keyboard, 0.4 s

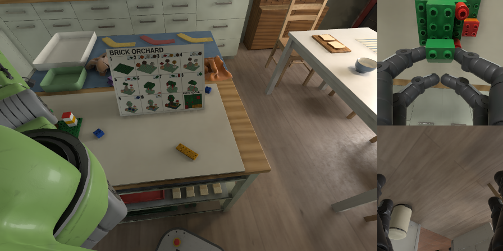R 590 689 -196, 16 98 -13, 63 0 77, 126, tips 18 -74 147, 18 74 147, -18 74 147, -18 -74 147. L -648 485 463, -20 98 -4, 19 0 -98, 27, tips 18 21 146, 18 -22 146, -18 -8 143, -18 9 142. Base. Head 24 52. Camera 1507, 0 79 61, 100 0 0

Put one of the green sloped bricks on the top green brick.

L> d2 r1 s1 x15
